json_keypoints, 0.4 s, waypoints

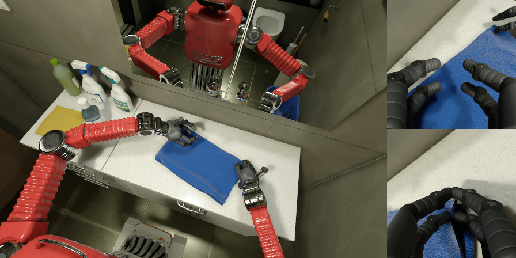R 642 -378 41, 77 13 -62, -23 -85 -47, 0, tips 18 -4 147, 18 5 148, -18 9 145, -18 -7 145. L 664 -106 127, 39 -69 -61, -87 -50 0, 29, tips 18 22 147, 18 -22 146, -18 -22 146, -18 22 146. Camera 257 -206 922, 48 11 -87, 32 -95 5
{"right": {"points": [549.5, -393.6, 115.9, 644.4, -369.2, 45.9, 639.7, -386.2, 36.5], "thumb": [18.5, -3.8, 146.8], "index": [18.4, 5.3, 147.9], "middle": [-18.4, 8.7, 145.2], "ring": [-18.4, -7.4, 145.1]}, "left": {"points": [616.7, -23.8, 200.2, 642.4, -118.3, 126.6, 684.8, -94.0, 126.5], "thumb": [18.5, 22.5, 146.7], "index": [18.4, -22.4, 146.4], "middle": [-18.4, -22.3, 146.3], "ring": [-18.4, 22.3, 146.2]}}

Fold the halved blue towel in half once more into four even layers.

{"right": {"points": [550.4, -391.5, 125.5, 645.3, -367.1, 55.5, 640.6, -384.1, 46.1], "thumb": [18.5, 22.6, 130.0], "index": [18.4, -32.9, 119.7], "middle": [-18.4, -24.2, 124.7], "ring": [-18.4, 25.8, 123.7]}, "left": {"points": [616.7, -23.9, 200.2, 642.2, -118.5, 126.7, 684.9, -94.0, 126.5], "thumb": [18.5, 22.7, 146.8], "index": [18.4, -22.7, 146.5], "middle": [-18.4, -22.7, 146.4], "ring": [-18.4, 22.7, 146.2]}}
